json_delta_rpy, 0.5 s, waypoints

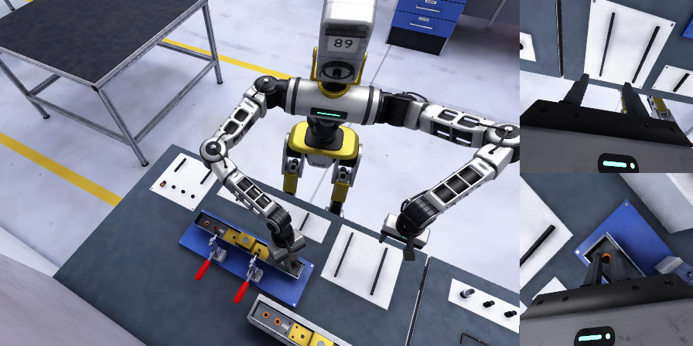R 535 -26 66, 29 30 -91, 72 -70 0, 16. L 434 261 173, 0 0 -100, -25 -97 0, 61. Base. Camera 855 -2 1067, -54 -18 -82, -25 97 -5

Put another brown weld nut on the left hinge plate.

{"right": {"position": {"x": 0.0, "y": 0.0, "z": -4.0}, "rotation": {"roll": -0.1, "pitch": 0.1, "yaw": 0.0}, "grip": 0.10}, "left": {"position": {"x": -0.4, "y": -0.4, "z": 0.5}, "rotation": {"roll": -0.5, "pitch": -0.1, "yaw": -0.1}}, "base": {"forward": -0.8, "left": -0.1, "turn_left": 0.0}}
